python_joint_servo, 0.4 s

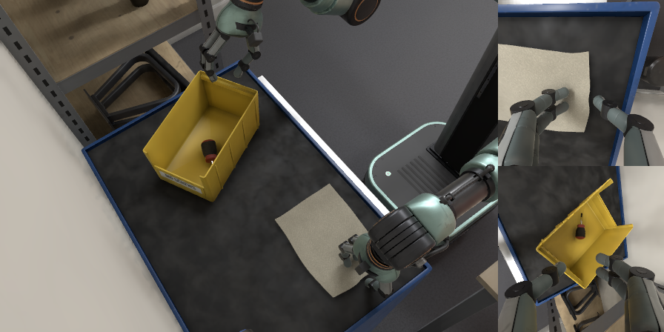R joints 60 0 78 3 -111 11, 708 -230 192, 45 4 -89, 88 -18 44, 43, tips 0 -31 145, 12 30 147, -12 30 147. L joints 68 1 33 7 -98 -90, 706 215 22, 3 -12 -99, 1 99 -12, 35, tips 0 27 145, 12 -26 146, -12 -25 146. Torso joints 735. Camera 961 331 878, -21 -44 -87, -83 56 -8
right.servo_j([1.045, 0.004, 1.361, 0.044, -1.930, 0.194])
right.gripper.move(0.043)
right.move_thumb(0.000, -0.031, 0.145)
right.move_index(0.012, 0.030, 0.147)
right.move_middle(-0.012, 0.030, 0.147)
left.servo_j([1.182, 0.009, 0.568, 0.125, -1.715, -1.570])
left.gripper.move(0.035)
left.move_thumb(0.000, 0.027, 0.145)
left.move_index(0.012, -0.026, 0.146)
left.move_middle(-0.012, -0.025, 0.146)
torso.move(0.735)

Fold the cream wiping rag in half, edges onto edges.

left.servo_j([1.186, 0.008, 0.552, 0.124, -1.702, -1.570])
left.move_middle(-0.012, -0.026, 0.146)
